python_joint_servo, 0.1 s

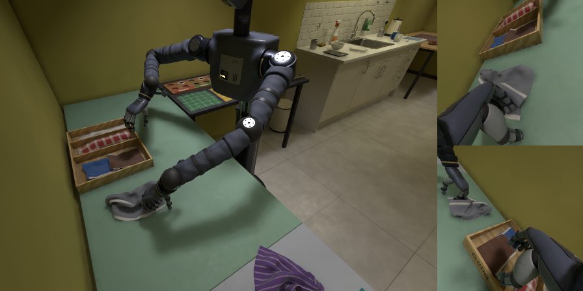R joints 30 73 -50 130 28 -55 59, 475 -275 161, 17 2 -98, 98 11 17, 60, tips 15 9 124, 21 85 126, 4 85 125, -12 84 122, -28 86 110. L joints 65 11 -83 36 105 -51 -59, 648 58 15, -5 4 -100, -34 94 5, 36, tips 14 -3 124, 21 -55 125, 4 -54 125, -12 -56 122, -28 -76 109. Torso joints 755. Base. Camera 930 568 732, -63 -48 -61, -62 78 2
right.servo_j([0.526, 1.278, -0.873, 2.268, 0.484, -0.968, 1.036])
right.gripper.move(0.060)
right.move_thumb(0.015, 0.009, 0.124)
right.move_index(0.021, 0.085, 0.126)
right.move_middle(0.004, 0.085, 0.125)
right.move_ring(-0.012, 0.084, 0.122)
right.move_little(-0.028, 0.086, 0.110)
left.servo_j([1.131, 0.190, -1.443, 0.633, 1.825, -0.896, -1.024])
left.gripper.move(0.036)
left.move_thumb(0.014, -0.003, 0.124)
left.move_index(0.021, -0.055, 0.125)
left.move_middle(0.004, -0.054, 0.125)
left.move_ring(-0.012, -0.056, 0.122)
left.move_little(-0.028, -0.076, 0.109)
torso.move(0.755)
base.move(0.000, 0.000, 0.000)

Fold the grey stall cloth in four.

right.servo_j([0.529, 1.275, -0.873, 2.267, 0.485, -0.972, 1.034])
right.move_index(0.020, 0.085, 0.125)
right.move_middle(0.005, 0.085, 0.125)
right.move_ring(-0.012, 0.085, 0.122)
left.servo_j([1.120, 0.234, -1.445, 0.691, 1.814, -0.880, -0.997])
left.gripper.move(0.037)
left.move_index(0.021, -0.056, 0.125)
left.move_middle(0.004, -0.056, 0.125)
left.move_ring(-0.013, -0.056, 0.122)
left.move_little(-0.027, -0.076, 0.109)
